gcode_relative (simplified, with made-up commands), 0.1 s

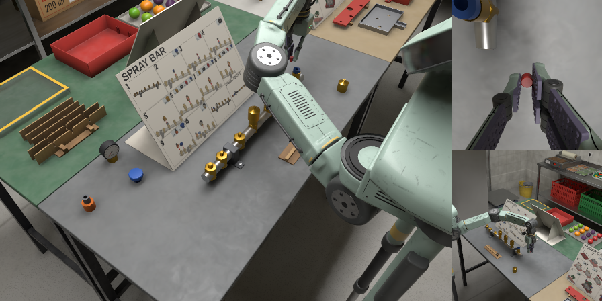R 635 -477 88, 1 0 -100, 100 7 1, 13. Base. Camera 191 548 830, 38 -55 -75, -82 -58 0

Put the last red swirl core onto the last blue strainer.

G91 G1 X-10.0 Y13.6 Z13.6 A0.0 B0.2 C-0.4 S9.8
